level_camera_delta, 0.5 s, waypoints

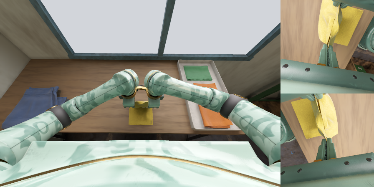R 57 504 237, -1 99 10, 0 -10 99, 3. L -47 502 238, 2 99 10, 0 10 -100, 2. Base. Head 0 60. Camera 1408, 0 87 50, 100 0 0

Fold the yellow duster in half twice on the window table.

R500500500500500500502 L500500500500500500503 B480500500
